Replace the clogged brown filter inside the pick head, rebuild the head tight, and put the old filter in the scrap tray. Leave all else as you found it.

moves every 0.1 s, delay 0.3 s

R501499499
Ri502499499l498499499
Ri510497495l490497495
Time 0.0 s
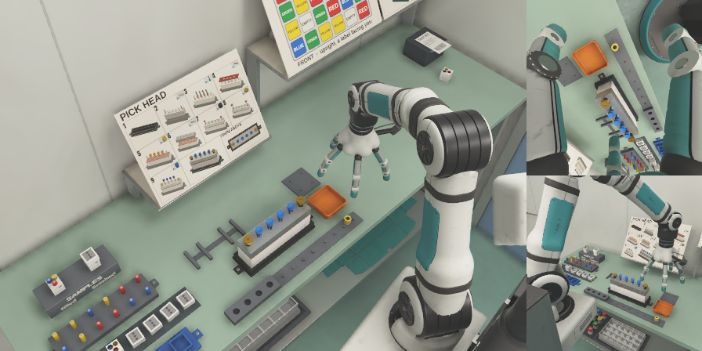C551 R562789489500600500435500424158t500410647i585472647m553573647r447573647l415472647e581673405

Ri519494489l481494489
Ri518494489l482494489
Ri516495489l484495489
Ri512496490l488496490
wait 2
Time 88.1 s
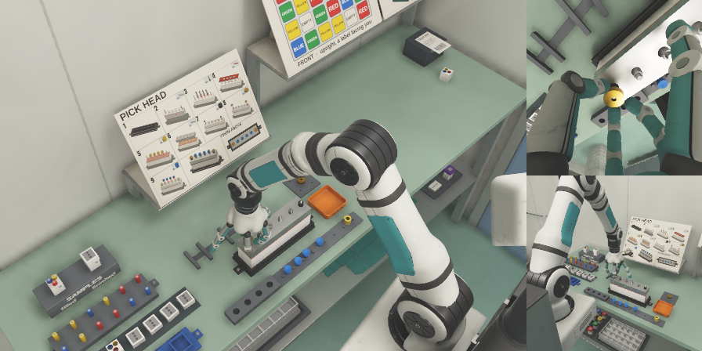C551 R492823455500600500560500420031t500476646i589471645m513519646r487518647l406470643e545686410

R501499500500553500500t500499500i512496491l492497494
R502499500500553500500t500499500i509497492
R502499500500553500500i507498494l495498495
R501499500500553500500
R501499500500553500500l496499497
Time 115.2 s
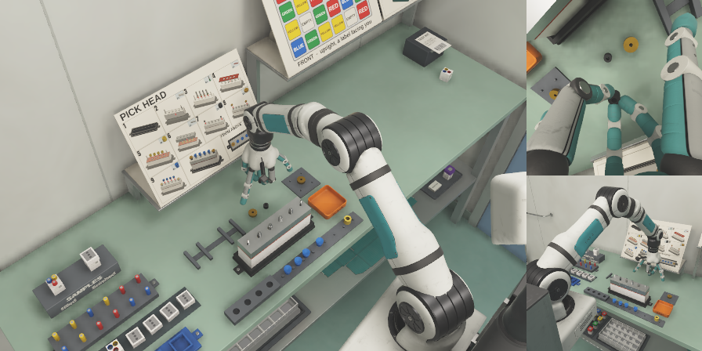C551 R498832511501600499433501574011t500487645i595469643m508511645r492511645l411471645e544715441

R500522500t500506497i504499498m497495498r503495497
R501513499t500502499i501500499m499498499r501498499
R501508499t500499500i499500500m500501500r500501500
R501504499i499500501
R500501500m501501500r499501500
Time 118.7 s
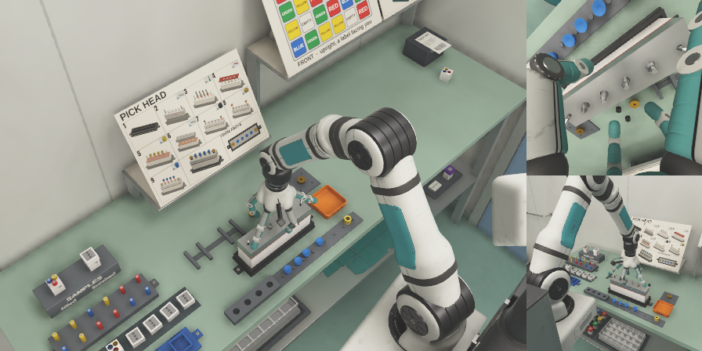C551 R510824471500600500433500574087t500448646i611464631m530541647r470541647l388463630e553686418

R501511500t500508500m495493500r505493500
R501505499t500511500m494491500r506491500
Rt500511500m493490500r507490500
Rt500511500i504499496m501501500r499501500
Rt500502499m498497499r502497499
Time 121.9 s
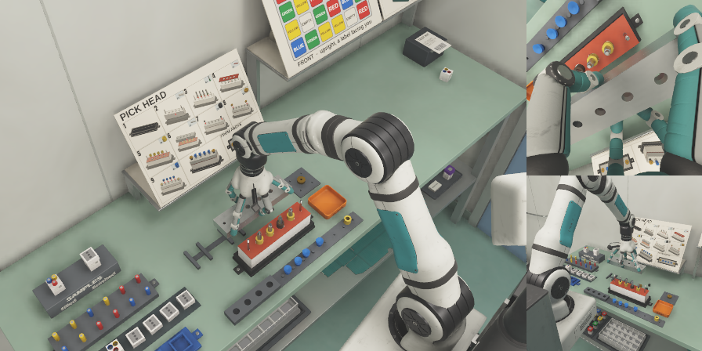C551 R490808471501600499433501574058t500466645i596464640m519533646r481533646l398463638e549686412

R467535499501500501500t500533481m500467488r501467487
R474540500
R481542500
R489542500m501467487r500467487
R495539500
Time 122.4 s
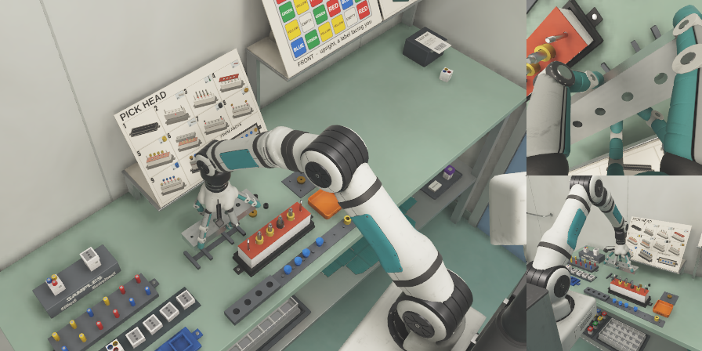C551 R470826470501600500433501574058t500466645i596465641m519533646r481533646l398463638e533701419

R499530500t500532481i495506504m502466487r499467487
R501521500t500525487i496504503m500474491r501474491l503504503
R502512500t500509497i499502501m499492498r501492498l501501501
R502507500t500499500i500501500m500501500r500501500l501500500
R501501501i500501500l500501500
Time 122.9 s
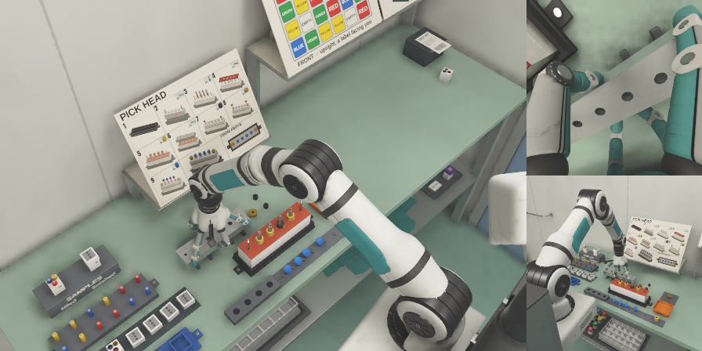C551 R466846470500600500433500574058t500466645i596464641m519533646r480533646l398463638e526714423

Rm501500500r499500500l500501500
Rt500500499m502500500r498500500l501501501
Rt500498500m503502500r497502500
Rt500492501i504501498m507504500r494504500l497502499
Rt500486501i509501495m510507500r491507500l494502496
Ri512501493m508505500l490502493
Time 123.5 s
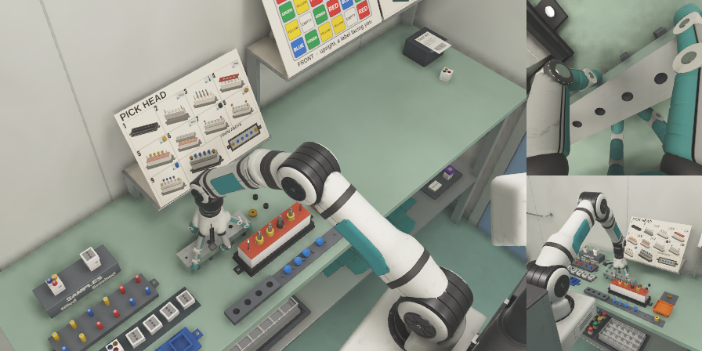C551 R466848470500600500433500574063t500463645i597463640m520536646r480535646l398462637e525715423

R501500500t500492501i512501492l491502493
R502499500i510502493r498501500l492503494
R502491500i508501493r499500500
R503479500t500501500i506500494m500499500r500499500l495501496
R509466501t500505500i502498498m498496500r502496500l498498498
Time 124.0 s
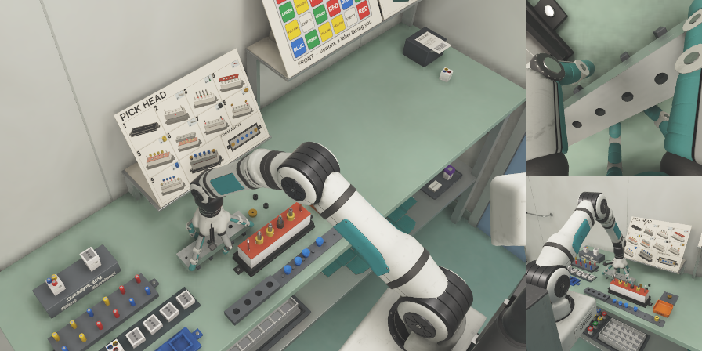C551 R466848470500600500433500574086t500449646i609464632m529541646r471542646l389463630e525715423

R516457501t500508500i500498499m496493500r504493500
R525456502t500510500m494491500r506491500l501498500
R533461503t500511500i500499500m493491500r507491500
R541469504t500511500m493491500r507491500
R545475505t500511500m493491500r507491500
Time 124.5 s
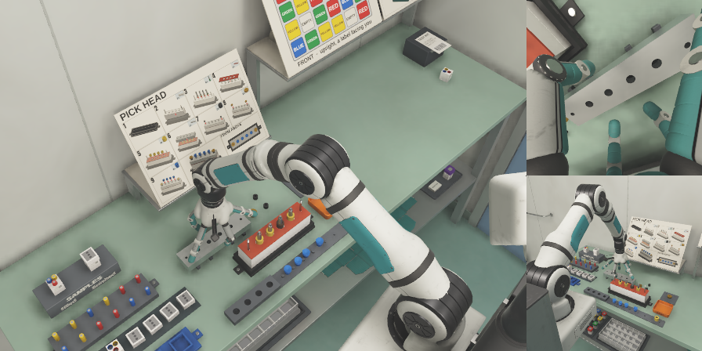C551 R470833470500600501433499574077t500454647i613464629m527537646r473538646l387464629e533702420

R549482505t500511500m493491500r507490500
R550487505t500506500m497495500r503495500
R550493505t500512495i498501502m494491496r506491496l503501503
R549498505t500501500i499500500m500499500r501499500l499500500
R540503504t500502501m498498501r502497501
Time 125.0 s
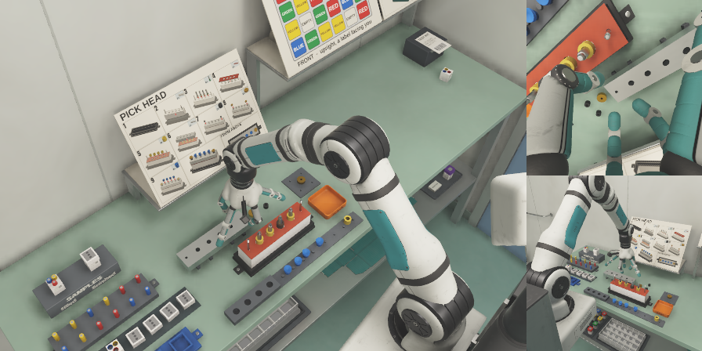C551 R493819473499600500433499574044t500471647i613463629m518525646r483524647l388463629e549688417

R527507502t500506498i499500501m497496498r503495498l501500501
R514506501t500499501i501500499m501501501r499501501l500500499
Rt500499501m500499501r500500501l499500499
Rt500508496i498501501m495493497r505493497l500501500
Rt500499501i502499498m500501501r500501501l498499498
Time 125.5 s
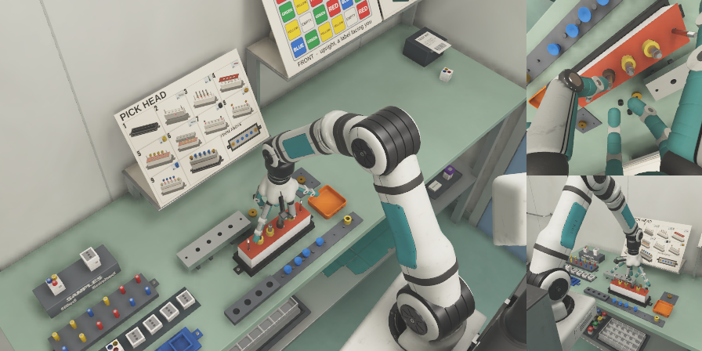C551 R513820475499600500433500574029t500479645i612463629m514519645r486518645l389464631e556685417

Rt500498501i502499498m500501501r500501501l496499496
Ri505498496r497504502l496498496
hold
hold
R501499499
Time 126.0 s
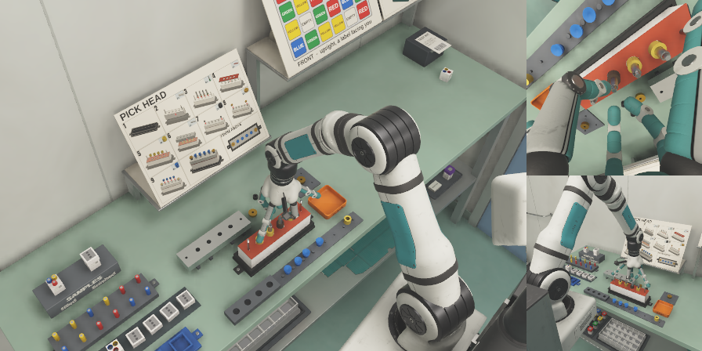C551 R514820475500600500433500574030t500477646i609464632m514519646r487519647l390464632e556685417

hold
hold
R501510499
R501521500
R501525500
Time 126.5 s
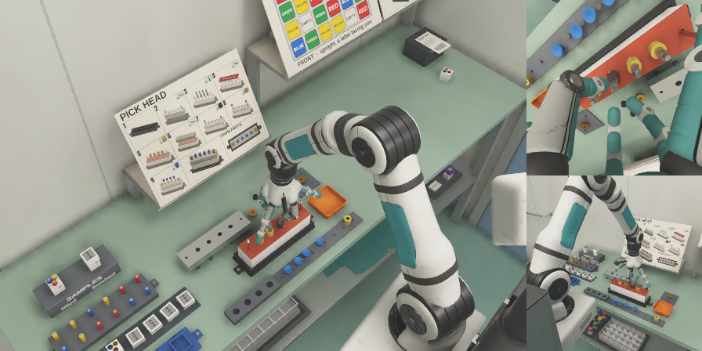C551 R514820475500600500433500574033t500476647i613463629m514520647r485520647l388463630e556685417

R501523500t500502500m499498500r501499500l499500499
R501517499t500505500m497495500r503496500
R501511499t500505500
R501505499t500505500m496495500r503496500
Rt500505500m497496500r503496500
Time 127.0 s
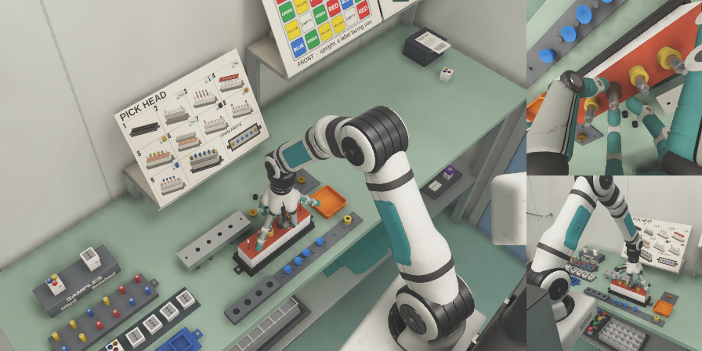C551 R514832475500600500433500574030t500478647i613463629m513518647r486519647l389464630e552690423

Rt500503499i499500501m498497499r502498499l499500499
Rt500507496i496501504m496494496r504495496l501500500
Rt500511493i494502505m494491494r506491494l503501503
Rt500512493i494502505m493491494r507491494l505502505
R501498500i494502505r506491495l506502504
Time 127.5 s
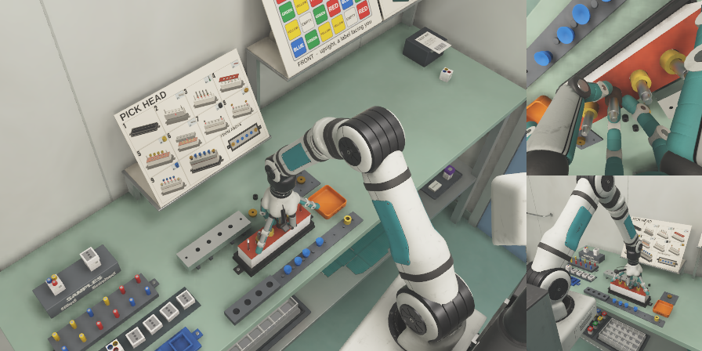C551 R514833475500600500433500574018t500483646i612463630m510513647r490515646l390464632e552691423

R501492500i494502505l506502504
R501484500i494502505r505491495l504501503
R502472499i494502504
R502462499i494502504
R501452500
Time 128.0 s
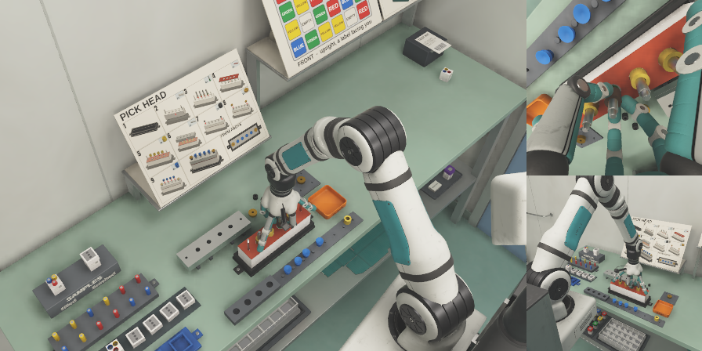C551 R514830475500600500433500574016t500484645i603466638m509512646r490514646l402468641e553689422

R502449501i495502503
R509456507499498500500
R518469514499496500500
R529486524499496500500i497501501l501500500
R538501531500496500500
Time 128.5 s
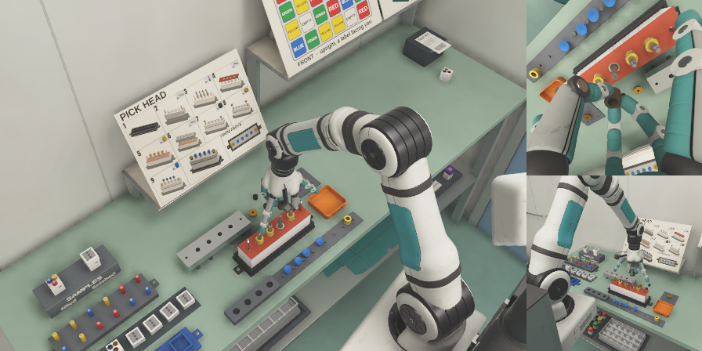C551 R515807476500600500432499574016t500484645i595469642m509512646r490514646l400467640e561680411

R541511534500496499500i497501501m495492495r505491495
R541516532500496499500i496501502
R539521530501496500500
R536527528501497500500
R531534525501497500500
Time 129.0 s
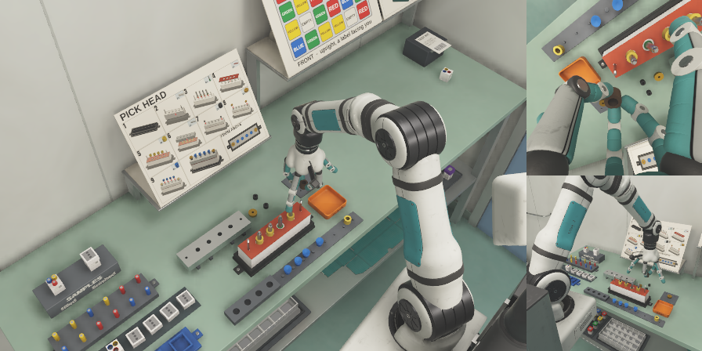C551 R534807492500600499427501568016t500484645i591470644m509512646r490514646l405469643e567682419

R526540521501497500500
R520544515501497499500
R514545510500497499500
R508538505
R503528501501499500500
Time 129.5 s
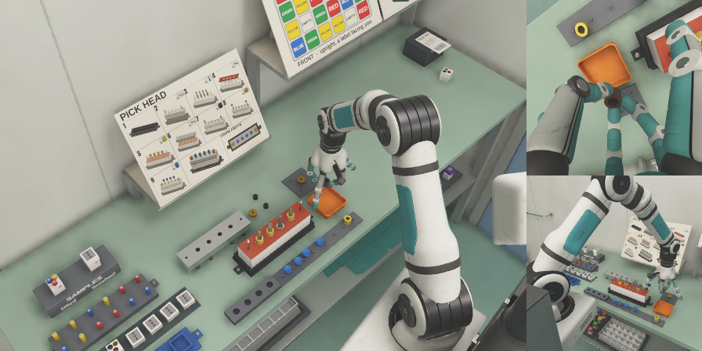C551 R549827505500600500423500564016t500484645i589471645m509512646r490514646l405469643e570693435

R501514499
hold
hold
Rm494493495r504490495
hold
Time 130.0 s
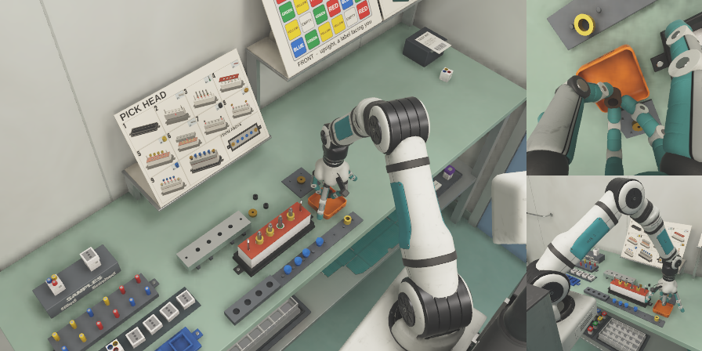C551 R551840507500600500421500562016t500484645i589471645m509512646r490514646l405469643e569701442

hold
R500510498
R499521497
R499523498
R500517499t500508496m497494497r504493496l496499497
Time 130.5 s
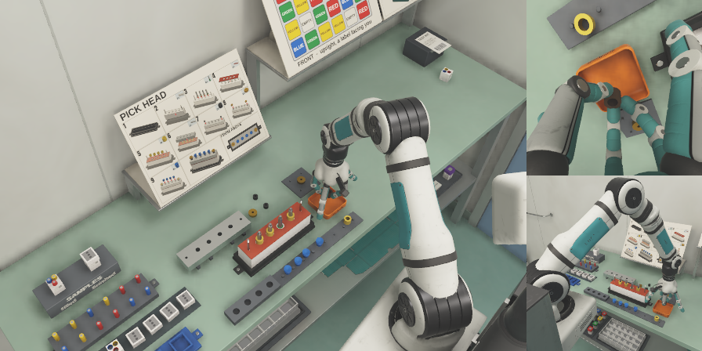C551 R551841507500600500422500562016t500484645i589471645m508512646r489513646l405469643e569702442

R501511499t500503499m499498499r501498499l499500499
R501506499t500499500m500501500r500501500l499500500
Rm500501500
R500500499t500499499m500501500r499501500
Rm501501500
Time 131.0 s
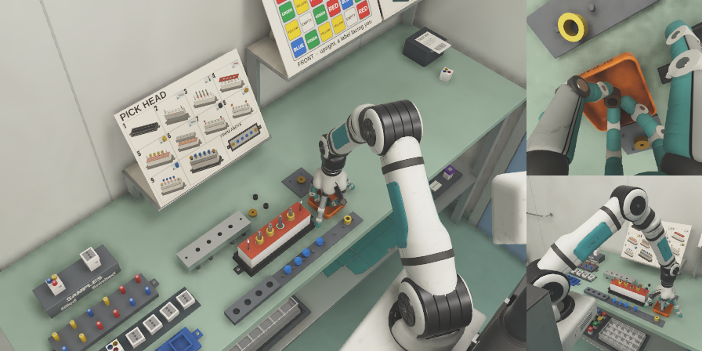C551 R551850506500600500422500562018t500483646i589471645m509513646r489514646l408470645e568707446

Rt500497500i504499498m503503500r498502500l496499498
R501497499t500498500m502502500r499501500l497499498
R501489498t500496500i506498497m504505500r497504500l496498497
R503480495500502500500t500497500i512496493r498503500l491497493
R512476485500505500500t500497500i513496492l491497494
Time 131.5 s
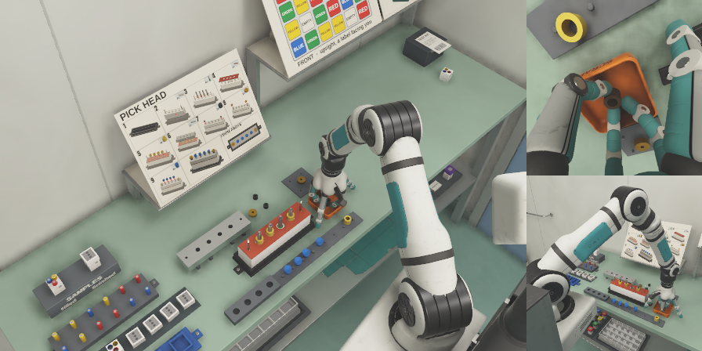C551 R551850506500600500422500562024t500480646i591470644m511516646r487516646l403468642e568707446

R522478475500507500500t500498501i513496491m502502501l486496489
R528487468500508500500i511497491r500501501l490497492
R528497467500507500500i508497493l494498495
R520506475500506500500i506498495r500501500l495499496
R512510485500506500500l497499497
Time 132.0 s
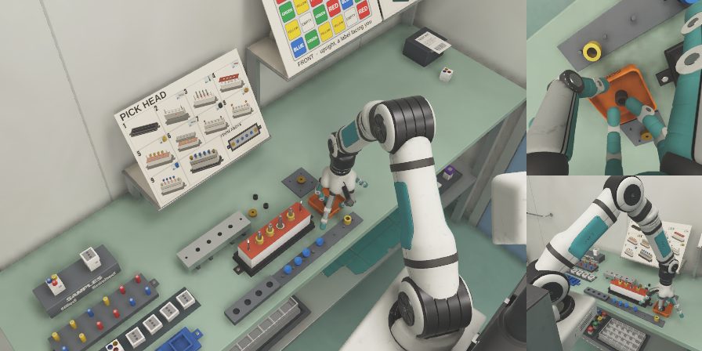C551 R559841497500600500428500569032t500476646i607465634m514520647r485519646l392465634e573696438

R506507493
Rl498499498
R501499499l497499497
hold
R500500499l498500498
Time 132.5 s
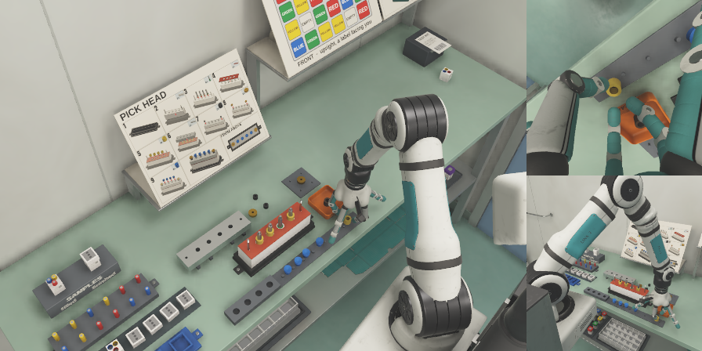C551 R565844490500600500433500574033t500476647i613463629m514520647r485520646l388464630e575694437

R500504499
R500509500l498499498
R501510500
R501509499t500502500m499498500r501499500l498499498
R501507499t500505500m497495500r503497500
R500505499t500505500
Rt500505500m497495500r503496500
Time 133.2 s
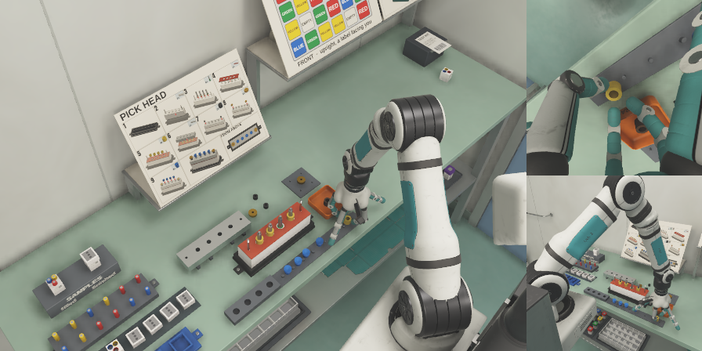C551 R565848490500600500433500574033t500476647i613463629m514520647r485520646l387463629e575697440

R500500499t500505500m497496500r503496500
Rr503496500
Rt500502499m498497499r501498499
Rt500506496i498501502m496494496r503495497l502501502
Rt500511493i495502505m493491493r505492494l506502505
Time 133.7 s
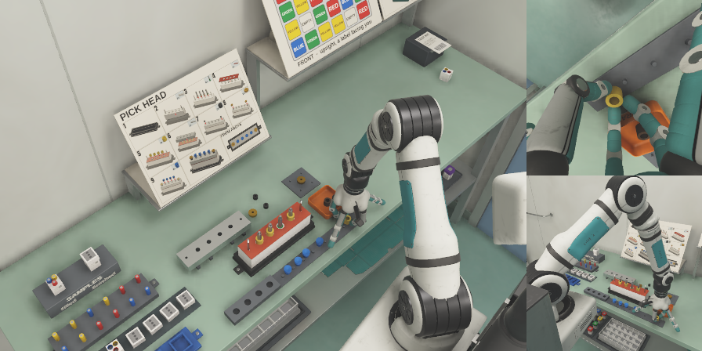C551 R565850490500600500433500574020t500483647i613463629m510514647r489516647l387463629e575698441

R501498499t500512493i493503506r506492494l507502506
R500492499i493502506l506502505
R499485499i494502505l506502505
R496474497i494502505l506502505
R491465496l506502504
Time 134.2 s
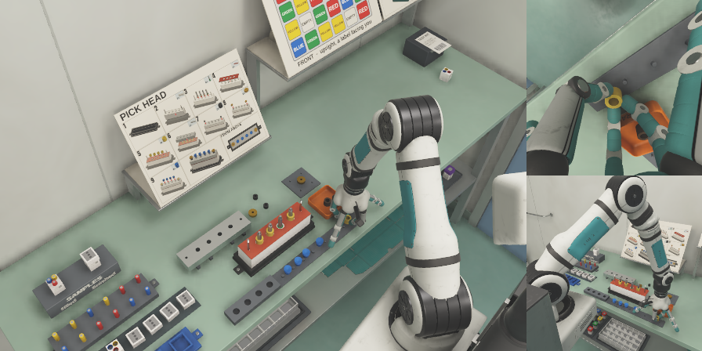C551 R565849490500600500433500574016t500485646i607465634m509512646r490514645l393465634e575697440

R481460494i496501503l506502504
R472460491
R465464489l505502503
R460470488
R456476488
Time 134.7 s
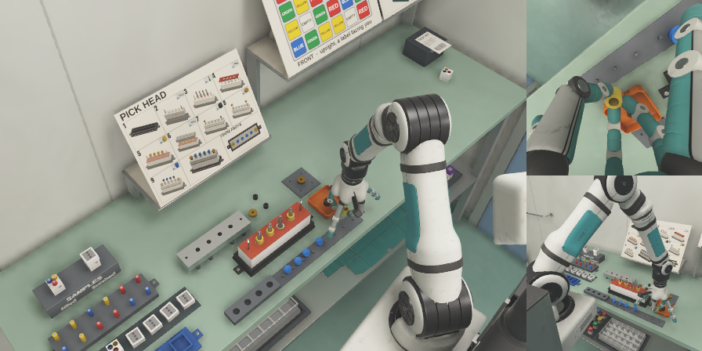C551 R559833488500600500433500574016t500485646i601467640m509512646r490514645l401468640e573687428

R454481487l504501502
R453486486
R453489486
R457493487l503501501
R463496489
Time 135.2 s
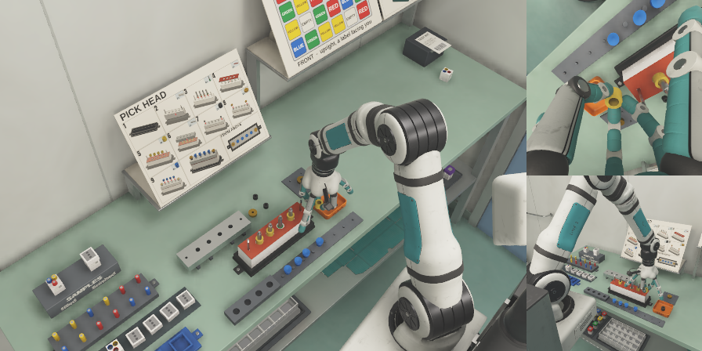C551 R536819481501600500433500574016t500485646i600467640m509512646r490514645l406470643e565682418

R474499492
R483500495r506493496l502500501
R491501497
R495501498
hold
